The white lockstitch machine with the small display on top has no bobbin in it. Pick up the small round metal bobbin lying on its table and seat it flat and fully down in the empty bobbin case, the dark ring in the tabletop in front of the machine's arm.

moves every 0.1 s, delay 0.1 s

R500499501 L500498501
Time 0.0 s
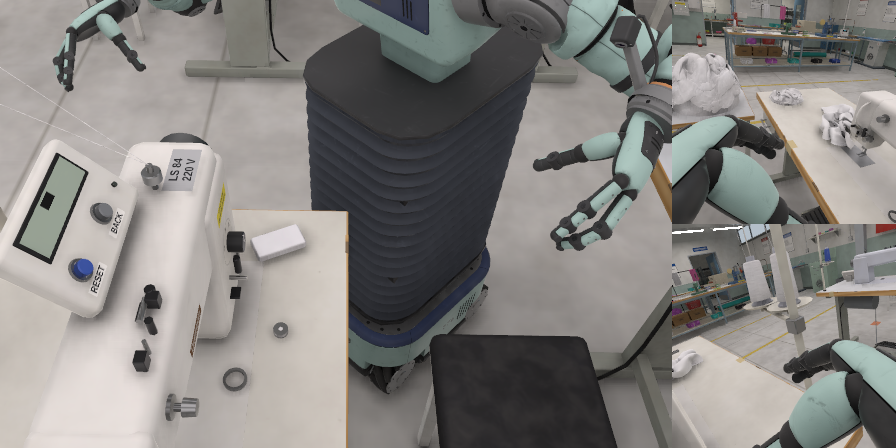C549 R419626431535552422410497457081t513490603i518589604m503589605e428650535 L554609354424565502503500600081t513510603i518411604m503411605e633630411

Lm500501500
Li498500500m500516499
Li496500500m500537488
Li496500500m501547468
Li497500500m502536463
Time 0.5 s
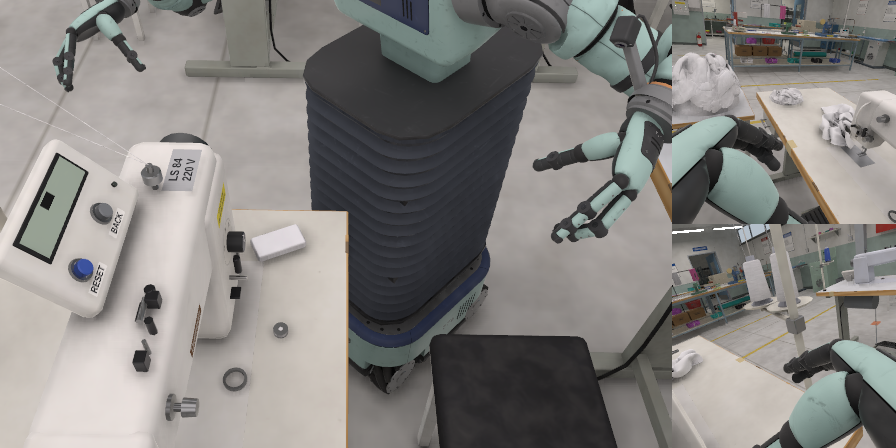C549 R419626431536552422410497457081t513490603i518589604m503589605e428650535 L554609354424565502503500600069t513510603i514411604m504447593e633630411

Lm501516473
Lm501504488
Lm500502494
Lm500500496
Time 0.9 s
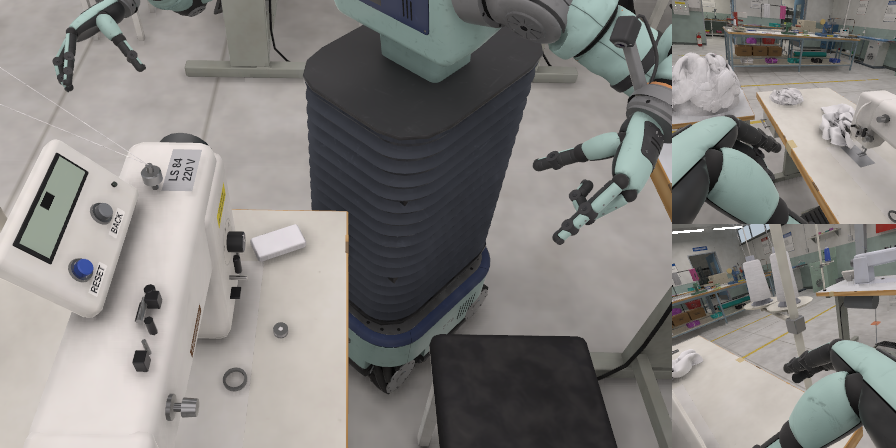C549 R419626431536552422410497457081t513490603i518589604m503589605e428650535 L554609354424565502503500600061t513511603i513411604m505463566e633630411

L496504499t500494501i500505501m500500497
L489512495t500489501i500511501
L481520491t500488501i500512501
L474528489t500487500i500513500
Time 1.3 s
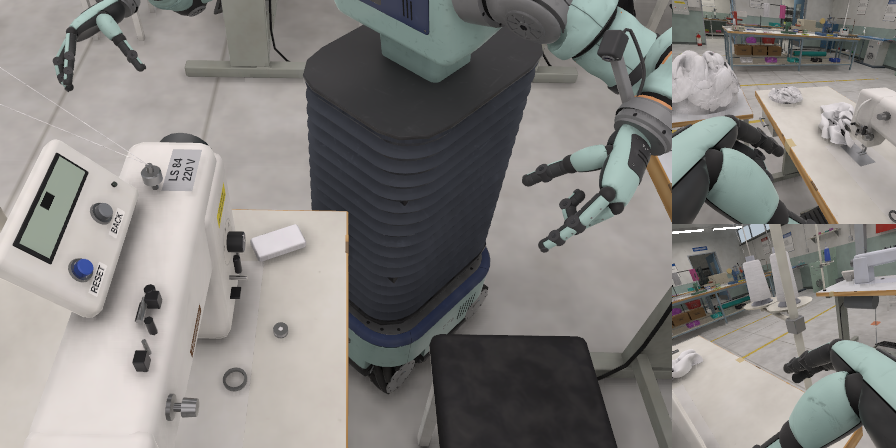C549 R419626431535552422410497457081t513490603i518589604m503589605e428650535 L550614352424565502503500600046t513501605i513421605m505463563e631633409

L470533490500499500500t500488500i500513500e481522489
L467536493500498500500t500488500i500512500e477526490
L466537498499497500500t500493500i500506500m500500499
L465537501499497500500t501481497i501517497m500500498
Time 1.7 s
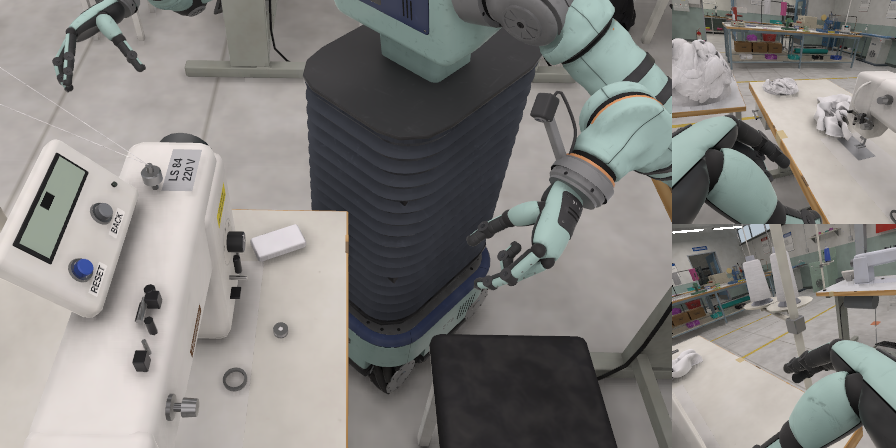C549 R419626431535552422410497457081t513490603i518589604m503589605e428650535 L535631348424565501501500600026t513488605i513435605m505463562e622643405

L465537505500497500500t500498500i500501500m501500500
L465536510500497500500t500496499i500505499m500500501
L465535514t499506501i499493501m500500501e468534510
L466535517500498501500e467534516
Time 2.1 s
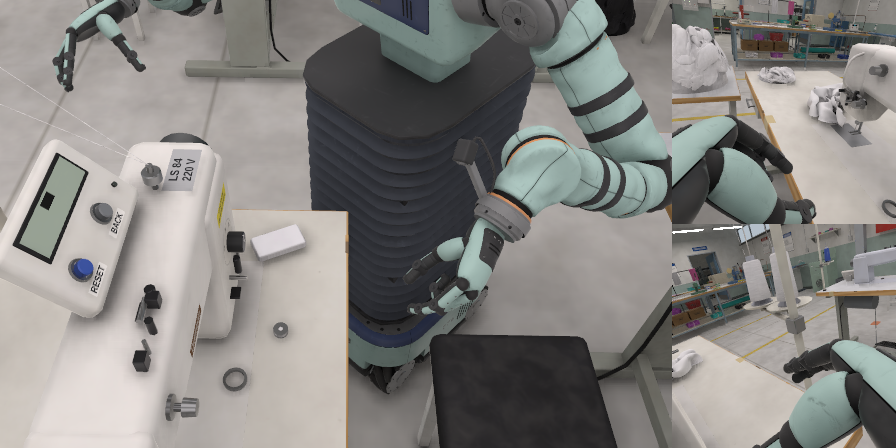C549 R419626431535552422410497457081t513490603i518589604m503589605e428650535 L520647352424565498497500600017t513482604i513441605m505463562e610656407

L467535520500497500500
L468533523500498500500
R501498501 L470531522500498500500
L474529520500498500500
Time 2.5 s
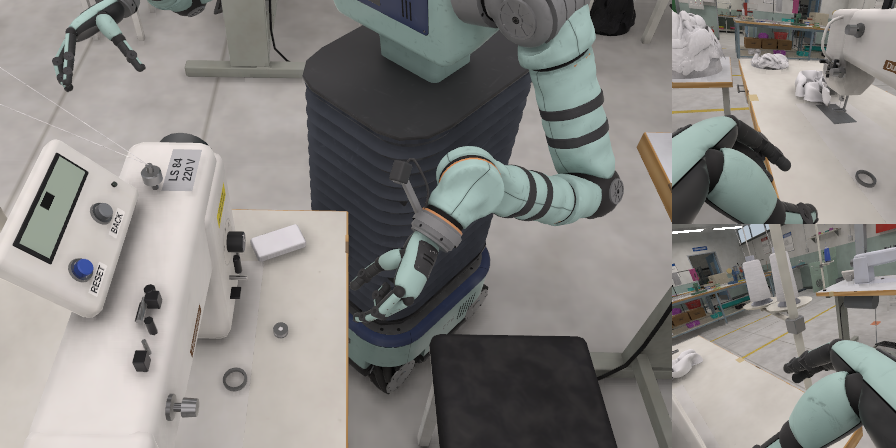C549 R419626431535552422410497457081t513490603i518589604m503589605e427650535 L505663361424565495493500600022t512485604i513436605m505463562e597668417

L480523516
L486517512500499500500
L492510507
hold
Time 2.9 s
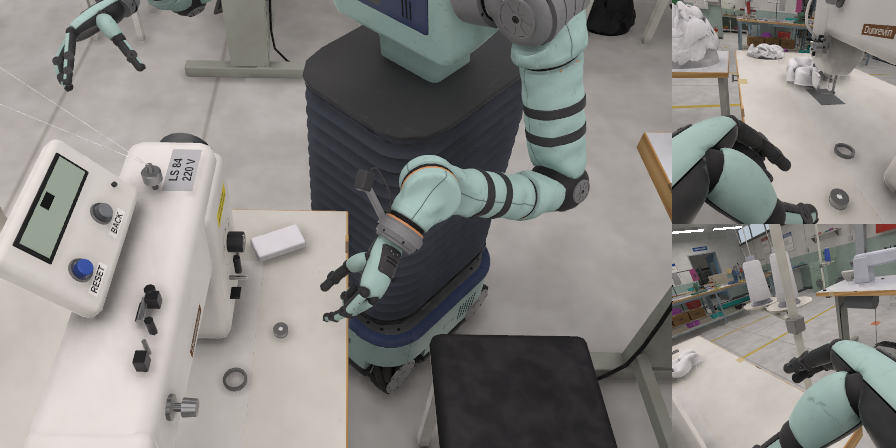C549 R419626431536552422410497457081t513490603i518589604m503589605e427650535 L498671366424565493492500600023t512485605i513436605m505463562e591672424

hold
hold
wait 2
L501497500
hold
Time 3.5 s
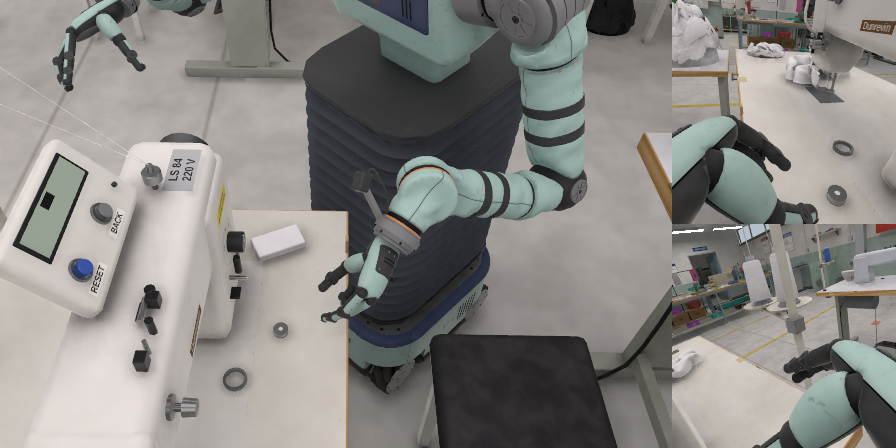C549 R419626431536552422410497457081t513490603i518589604m503589605e427650535 L498671366424565494492500600023t512485605i513436605m505463562e591672424

hold
hold
L499495499
L496492497
L490491494
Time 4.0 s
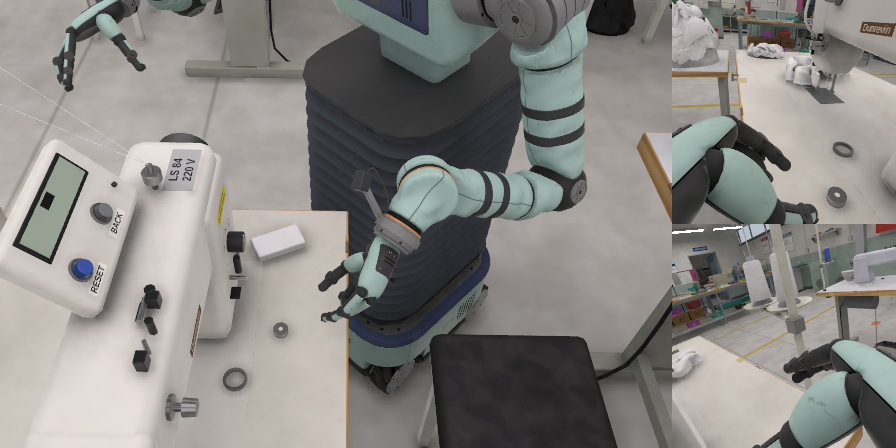C549 R419626431536552422410497457081t513490603i518589604m503589605e427650535 L498670365424565494492500600023t512485605i513436605m505463562e589672423

L484492491e482501485
L479496488e478500483
L475499486e475500484
L475503485e476499485
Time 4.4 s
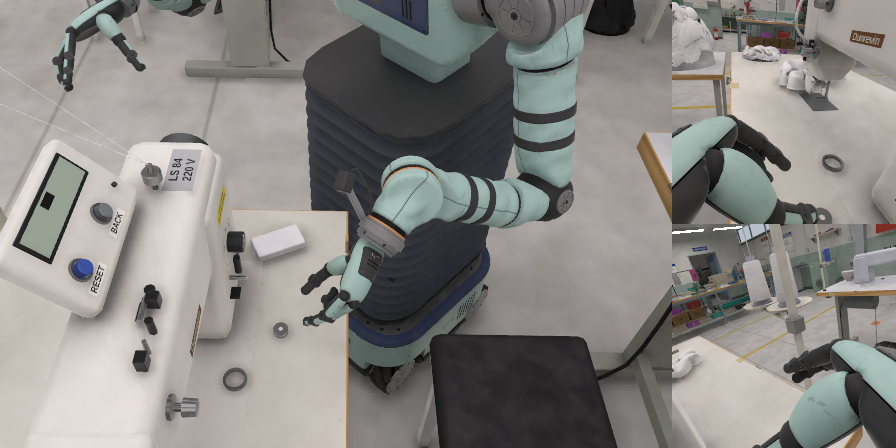C549 R419626431535552422410497457081t513490603i518589604m503589605e428650535 L489668361424565494492500600023t512485605i513436605m505463562e580672416

L478507486e480499488
L482508489e485499491
R501498501 L487508493
L493506496
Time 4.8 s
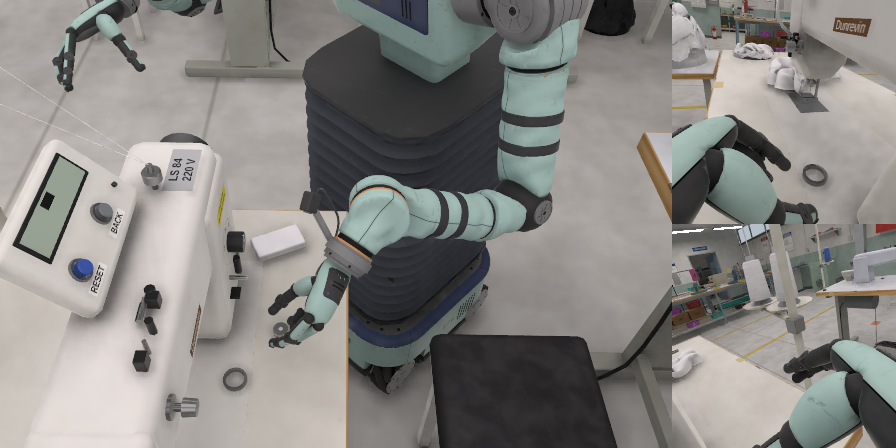C549 R419626431536552422410497457081t513490603i518589604m503589605e428650535 L480672355424565494492500600023t512485605i513436605m505463562e573672412

L497504498
L500502500
hold
hold
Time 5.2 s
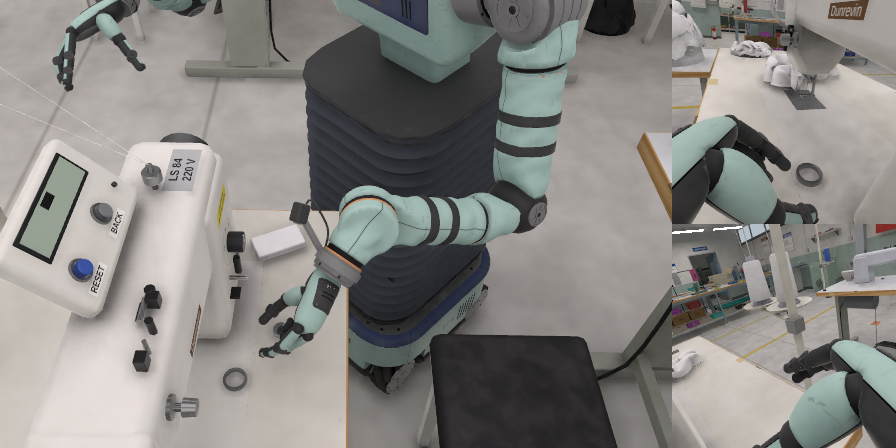C549 R419626431536552422410497457081t513490603i518589604m503589605e428650535 L478674354424565494492500600023t512485605i513436605m505463562e573672412

hold
L504500506
L507503512
L509508516
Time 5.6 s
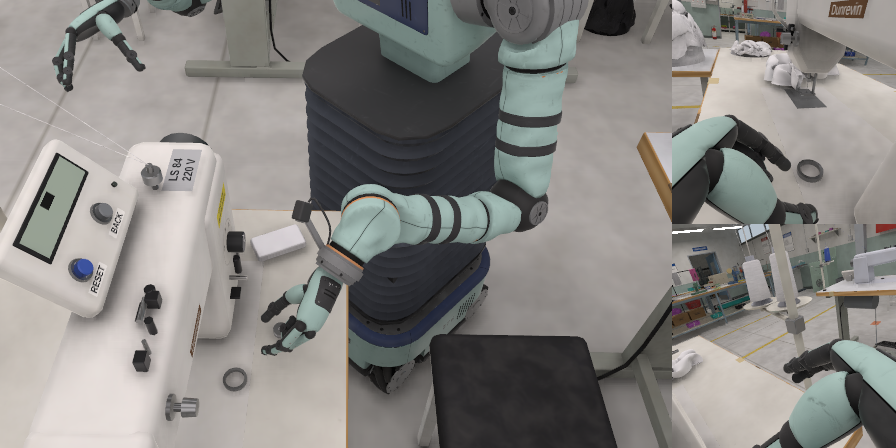C549 R419626431536552422410497457081t513490603i518589604m503589605e428650535 L480675357424565494492500600023t512485605i513436605m505463562e574673415

L510511517
L508514513
L505515508
L503511504e506500502
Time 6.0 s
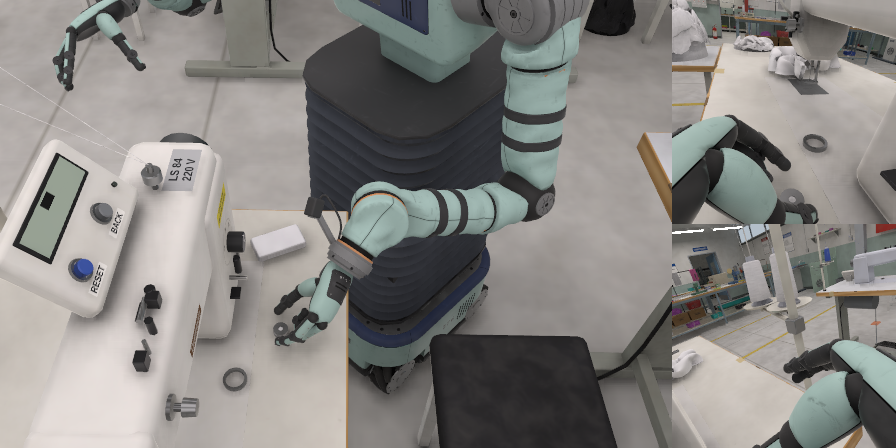C549 R419626431536552422410497457081t513490603i518589604m503589605e428650535 L483681362424565493492500600023t512485605i513436605m505463562e579674421

L501506502
L501503501
hold
L501500500
hold
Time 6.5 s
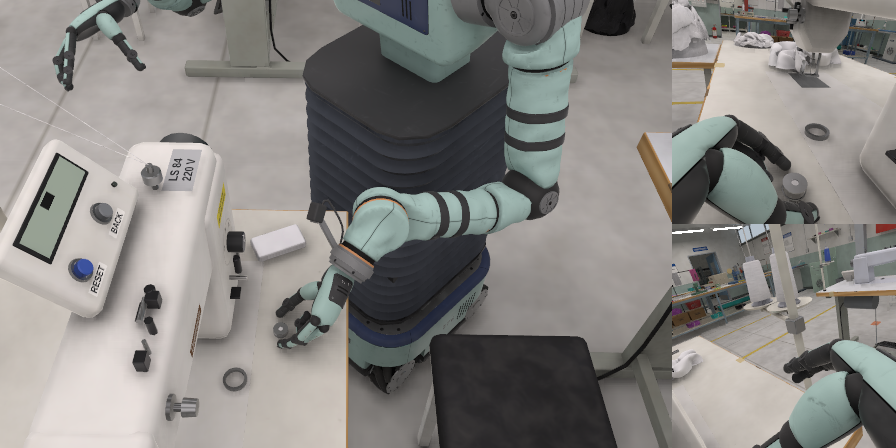C549 R419626431536552422410497457081t513490603i518589604m503589605e428650535 L483683363424565494492500600022t514484605i513436605m505463562e580674421

Lt499497500i500502500
Lt499494500i500504500
hold
Lt499495500i500504500
Lt498495500i499504500
Li499504500
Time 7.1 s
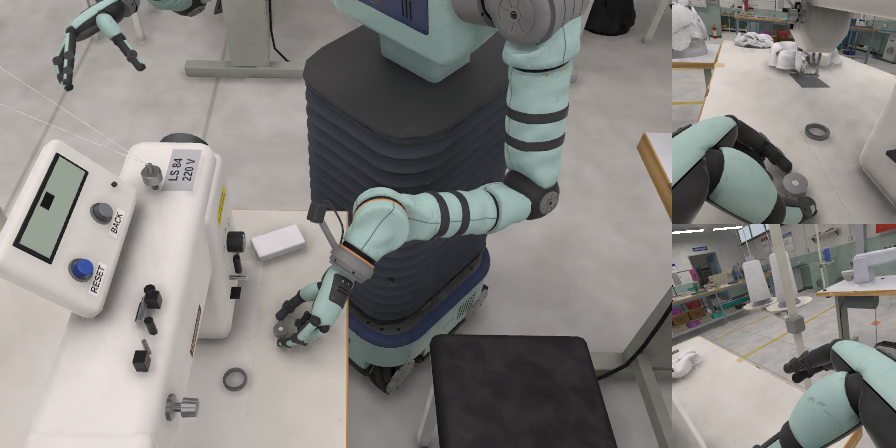C549 R419626431536552422410497457081t513490603i518589604m503589605e428650535 L483683363424565493492500600016t514479605i513439605m505463562e580674421

Lt498495500i499505500
Lt499495500i500505500
Lt499495500i500506500
Lt499494500i500506500
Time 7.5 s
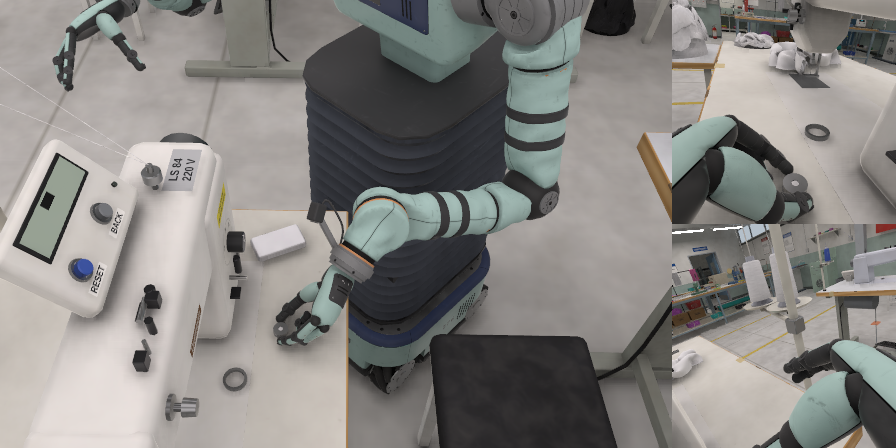C549 R419626431536552422410497457081t513490603i518589604m503589605e428650535 L483683363424564493492501600009t514474605i513442606m505463562e580674421

L500500500t499499499i500503499
L500497500t499495498i500506498
L500494499t500491497i501510497m500500497
L500490494t500489497
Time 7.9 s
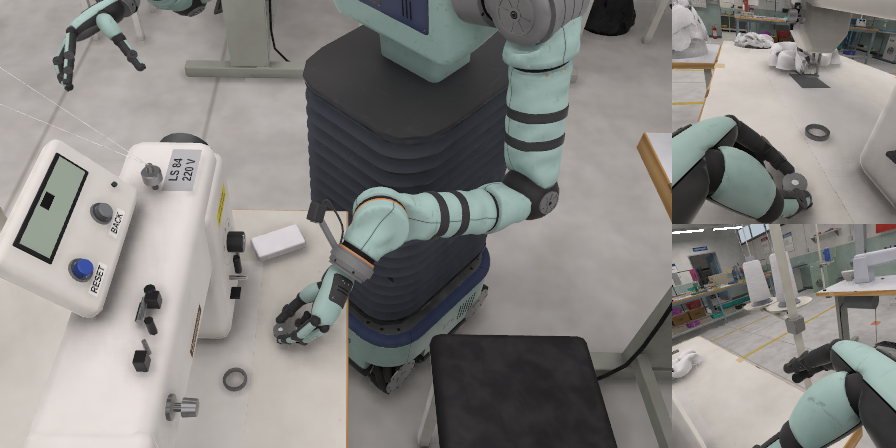C549 R419626431536552422410497457081t513490603i518589604m503589605e427650535 L483682363424565494492500600007t513473605i513444605m505463562e579674421

L499488489t501493498i501506498
L496488480t500495499i500505499m500500497
L495489472
L494493470m500500497e492491474
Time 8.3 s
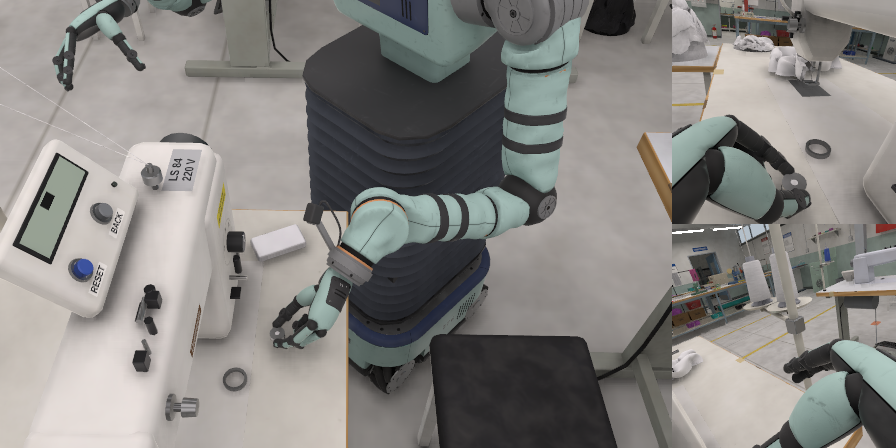C549 R419626431536552422410497457081t513490603i518589604m503589605e427650535 L481678356424565494492500600007t513473605i513444605m505463558e576672413

L495496472t500494498
L497498479
L499498487t501493498i501507498m500500499
L500498494t501494499i501506499
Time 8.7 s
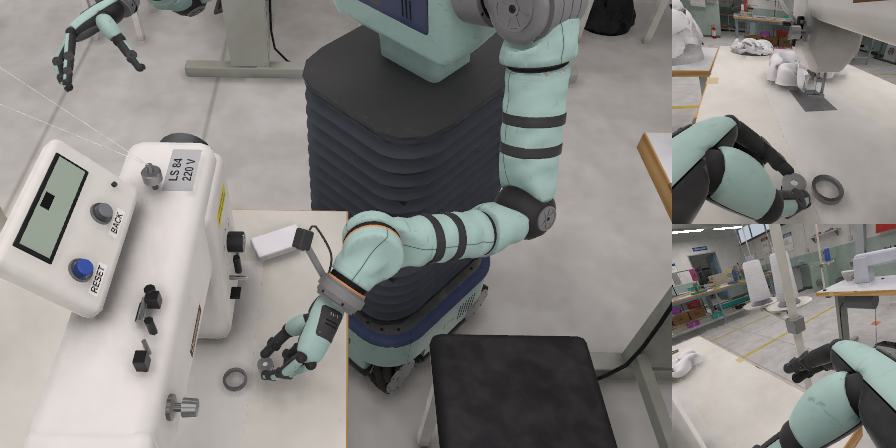C549 R419626431536552422410497457081t513490603i518589604m503589605e428650535 L479677345424565494492500600007t513473604i512444606m505463556e573669406

Lt501495499
hold
hold
Lt500495498
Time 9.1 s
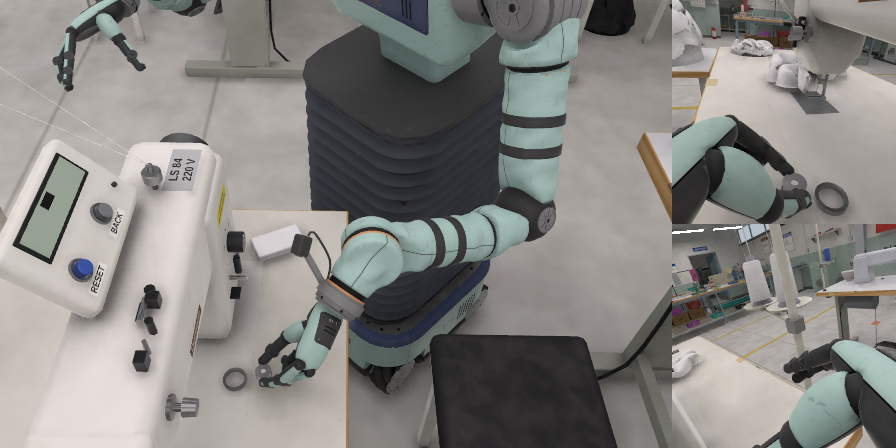C549 R419626431536552422410497457081t513490603i518589604m503589605e428650535 L479677344424565494492500600007t514473605i513444606m505463556e573669406

hold
hold
L500499501
hold
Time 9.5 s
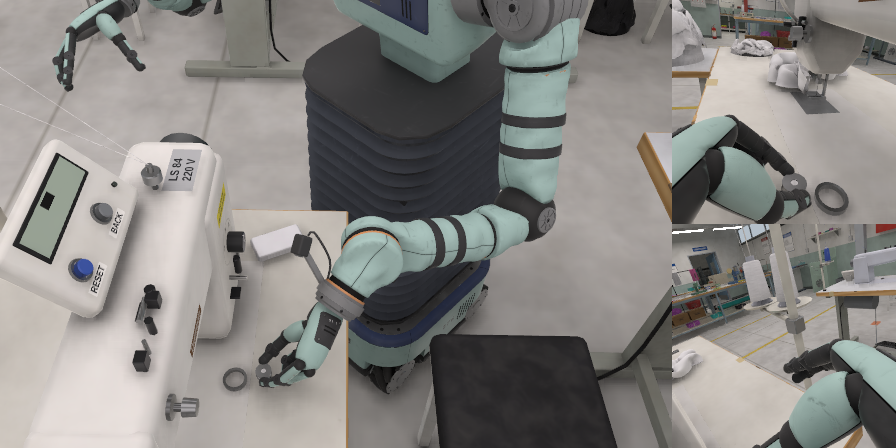C549 R419626431536552422410497457081t513490603i518589604m503589605e428650535 L479677344424565494492500600007t514473604i513444606m505463556e573669406

hold
hold
L495499501
L489499501
L485499501
